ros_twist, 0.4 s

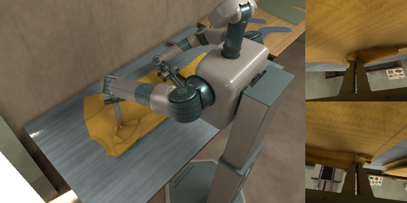R 404 -224 42, -88 4 -47, -5 -100 0, 5. L 525 227 46, -74 45 -50, -52 -85 0, 4. Base. Camera -262 748 1185, 48 -49 -73, -74 -68 -3

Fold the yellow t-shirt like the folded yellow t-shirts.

right_twist: {linear: {x: 0.000, y: 0.000, z: 0.000}, angular: {x: 0.00, y: 0.00, z: 0.00}}
right_gripper: {position: 0.000}
left_twist: {linear: {x: -0.001, y: 0.001, z: -0.002}, angular: {x: 0.00, y: 0.00, z: 0.00}}
left_gripper: {position: 0.006}
cmd_vel: {linear: {x: 0.000, y: 0.000}, angular: {z: 0.000}}
